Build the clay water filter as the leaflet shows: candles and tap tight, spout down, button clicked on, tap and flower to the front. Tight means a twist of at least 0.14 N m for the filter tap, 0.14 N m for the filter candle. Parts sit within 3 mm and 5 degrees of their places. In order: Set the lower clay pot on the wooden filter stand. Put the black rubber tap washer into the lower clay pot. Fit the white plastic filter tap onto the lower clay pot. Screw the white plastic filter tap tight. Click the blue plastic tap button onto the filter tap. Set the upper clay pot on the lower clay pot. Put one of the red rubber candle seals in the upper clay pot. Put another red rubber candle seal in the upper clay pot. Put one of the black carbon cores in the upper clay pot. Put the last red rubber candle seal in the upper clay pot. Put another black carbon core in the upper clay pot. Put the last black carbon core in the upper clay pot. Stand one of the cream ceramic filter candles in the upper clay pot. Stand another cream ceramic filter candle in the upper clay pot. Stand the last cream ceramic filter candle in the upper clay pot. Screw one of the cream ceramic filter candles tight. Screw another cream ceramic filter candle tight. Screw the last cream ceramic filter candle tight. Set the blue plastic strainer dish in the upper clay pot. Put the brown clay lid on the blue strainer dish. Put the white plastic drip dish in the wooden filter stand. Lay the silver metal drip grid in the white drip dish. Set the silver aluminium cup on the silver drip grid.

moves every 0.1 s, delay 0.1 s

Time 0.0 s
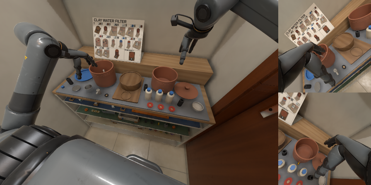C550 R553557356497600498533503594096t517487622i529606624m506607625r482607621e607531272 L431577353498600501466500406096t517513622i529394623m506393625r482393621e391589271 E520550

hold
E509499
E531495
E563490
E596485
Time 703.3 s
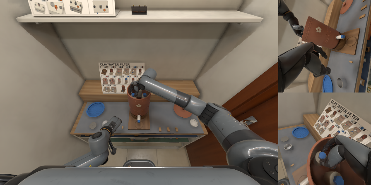C550 R491637360483593469450519584011t515526623i525564624m506544569r487540561e581592295 L461656308468588535443511419020t517479624i526428625m506456574r487460566e392598219 E500550

R502501499500517500500t503515496i499487496m500500497r500501498
R502501499499519499500
R502502499499519499500t504516496i499487495m500500497r500501498
R501502499499519499500
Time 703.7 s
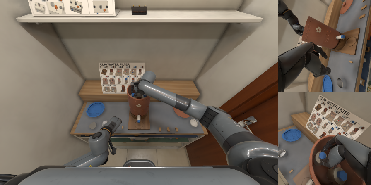C550 R491636360475593474473519594010t514527623i525563624m506544566r487541559e581596292 L461656308468588535443511419020t517479624i526428625m506456574r487460566e392598219 E500550

R501502499499519499500
R501502499499519500500i499488496m500501499r500501499
R501502499499518500500
R501502499499519499500
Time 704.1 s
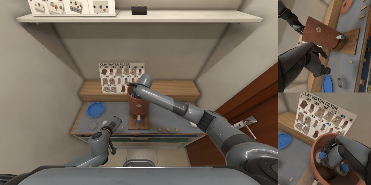C550 R491636359468593482500519598010t514527623i525562624m506545564r486542557e578600289 L461656308468588535443511419020t517479624i526428625m506456574r487460566e392598219 E500550

R501502499499519499500
R501502499499519499500e490505499
R500502499499519499500e489504500
R500502499499519500500
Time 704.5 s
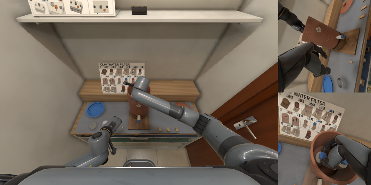C550 R491636359465593492528519594010t514527623i525562624m506545563r486543557e574603289 L461656308468588535443511419020t517479624i526428625m506456574r487460566e392598220 E500550

R500502499499518500500
R500502499499515499500
R500502500499511499500
R500502500499506500500
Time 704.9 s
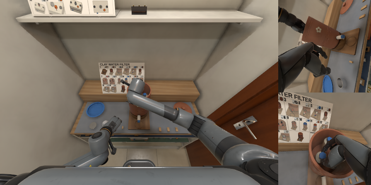C550 R491636359464593501550518585009t513527623i525562624m506545563r486543557e569605288 L461656308468588535443511419020t517479624i526428625m506456574r487460566e392598219 E500550

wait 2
Rt503508498i500494498
Rt500501500i500501500
Rt500499500
Rt500498500i500502500
Rt500498500i500503500
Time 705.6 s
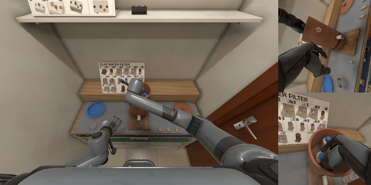C550 R491636359464593502553519583011t513526623i525563624m506545563r486543557e568605288 L461656308468588535443511419020t517479624i526428625m506456574r487460566e392598219 E500550

Rt500498500i500504501
Rt500498500i500504501
hold
R500500500500497500500i500502500
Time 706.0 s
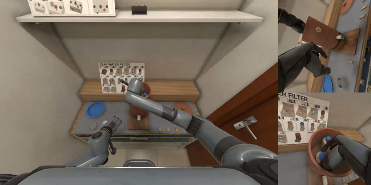C550 R491637358464593501553519583015t513524623i525566625m506545563r486543557e568605287 L461656308468588535443511419020t517479624i526428625m506456574r487460566e392598219 E500550

R500500501500493500500
R500500501500488500500t501500500m500499503r500499502
R501499502500484500500t503500500m500499507r500499505
R501499502500482500500i500501500m500498507r500499505
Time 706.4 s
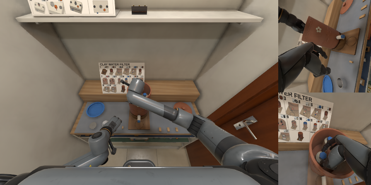C550 R491637359465593496541519589016t513523623i525568624m506544565r487542558e572604288 L461656308468588535443511419020t517479624i526428625m506456574r487460566e392598219 E500550

R500500502500481500500t503500500m500500507r500499506e515492504
R499500502500481501500r500499505e514491504
R500499502500481501500
R500499502500482500500m500500501
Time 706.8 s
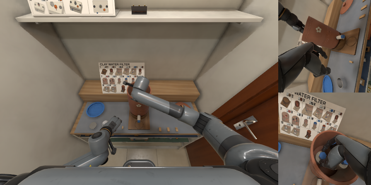C550 R491637359467593486513519597017t516523623i525569624m506544573r487541565e577600289 L461656308468588535443511419020t517479624i526428625m506456574r487460566e392598219 E500550

R500500502500482500500t500501500
R500500502500481500500
R500500502500481500500
R499500502500482501500
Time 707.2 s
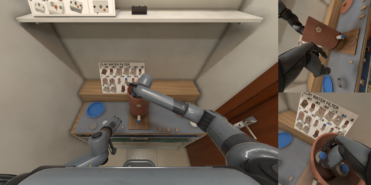C550 R491637359473593477485519597017t517522623i525569624m506544574r487541566e580597292 L461656308468588535443511419020t517479624i526428625m506456574r487460566e392598219 E500550

R499499502500482501500t500502500
R499499502500482500500
R499499501500481500500
R499500501500483500500
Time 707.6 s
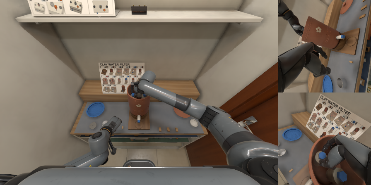C550 R491637360480593471458519589016t517523624i525569624m506544574r487541566e581593294 L461656308468588535443511419020t517479624i526428625m506456574r487460566e392598219 E500550

R499500501500488500500
R499500500500493500500t500499500
R500499500500497500500
R500499500
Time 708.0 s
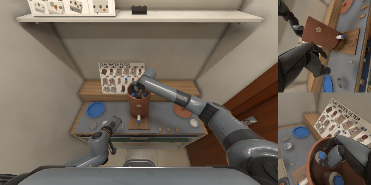C550 R491637360485593468444519581016t517524624i525569624m506544574r487541566e580591296 L461656308468588535443511419020t517479624i526428625m506456574r487460566e392598219 E500550

R500500500m500500501
hold
Rr500500501
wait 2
Rt500503500i500499500
Rt500505500i500497500
hold
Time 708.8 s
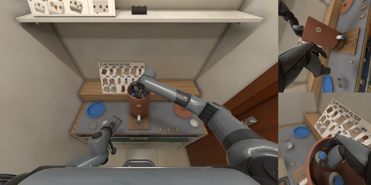C550 R491637360485593468444519581014t517525624i525568625m506544574r487541567e580591296 L461656308468588535443511419020t517479624i526428625m506456574r487460566e392598219 E500550

R501499500t500499500i500497500
Rt500499500i499496500
R500500500
Ri499496500
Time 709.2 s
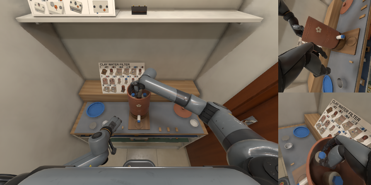C550 R491637360485593468444519581013t516524624i525565625m506544574r487541567e581591296 L461656308468588535443511419020t517479624i526428625m506456574r487460566e392598219 E500550

Ri499495500
hold
R500501499500504500500i499494500
R501501498499510500500i499492499
R502501498499514500500i499492499
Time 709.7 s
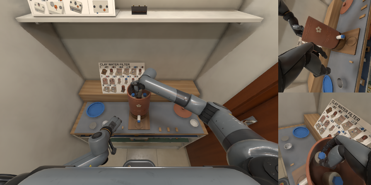C550 R491636360483593469448519583013t516523624i525562626m506544574r487541567e581592295 L461656308468588535443511419020t517479624i526428625m506456574r487460566e392598219 E500550

R502501498500517500500i499490499e503506494
R502502497500519500500t501506499i499492498
R502502497499519500500t502513497i499487495m500500498r500500498
R502502497499519499500t503520495i499482492m500500497r500500497
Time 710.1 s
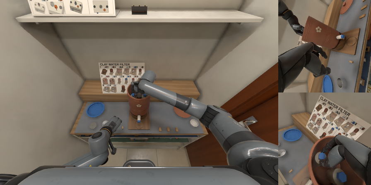C550 R491636360475593474471518594012t516523624i525560627m506544574r487541567e581595292 L461657308468588535443511419020t517479624i526428625m506456574r487460566e392598219 E500550

R502502497499519499500t503520495i498480491
R502502497499519499500t504520495i498479491m500500497r500500497
R501502497499519499500m500500497r500500497
R501502497499519500500m500500497
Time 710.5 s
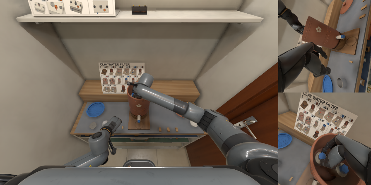C550 R491636360469593482499519598010t514525623i525560626m506544571r487541563e579599290 L461656308468588535443511419020t517479624i526428625m506456574r487460566e392598219 E500550

R501502497499519500500m500500497r500500497
R501502497499519499500
R500502497499520499500m500500497r500500497
R500502497499520500500e488505499
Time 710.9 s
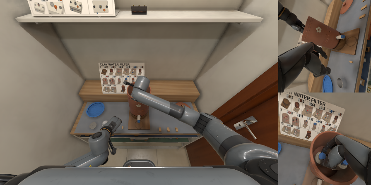C550 R491636359465593492528519594010t514525623i525560626m506544567r487541560e574603288 L461656308468588535443511419020t517479624i526428625m506456574r487460566e392598219 E500550

R500502497499518500500t506519495m500500497r500501498e488503500
R500502497499515500500
R499502498499511500500
Rm500501499r500501499
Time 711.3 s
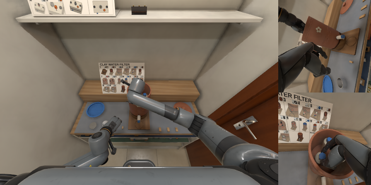C550 R491636359464593501550519585010t514525623i525560626m506544564r487542557e569604288 L461657308468588535443511419020t517479624i526428625m506456574r487460566e392598219 E500550

R499502499
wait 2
Rt503510498i499489496
Rt500501500i500501500
Rt500499500
Rt500498500i500502500
Rt500497500i500501500
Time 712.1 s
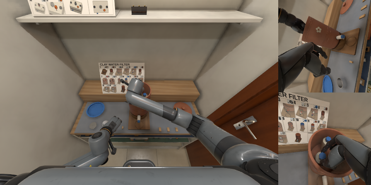C550 R491636359464593501552519583014t514523623i525562626m506545563r486542557e569604288 L461657308468588535443511419020t517479624i526428625m506456574r487460566e392598219 E500550

Rt500497500i500502500
Rt502494500i501510499m500499504r500499504
Rt502497500i501511499m500500506r500498506
Rt502500500i501509498m500500506r500498507
Rt501503500i500501500m500500506r500499505
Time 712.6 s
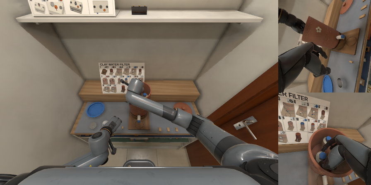C550 R491637358464593501552520583022t515519623i526572625m506544569r487540562e569604288 L461657308468588535443511419020t517479624i526428625m506456574r487460566e392598219 E500550

R500500500500498500500t502503500i500498500m500500505r500500504
R500500501500494500500t501503500m500500504
R500499501500489500500i500498500m500500503r500500502
R501499501500485500500
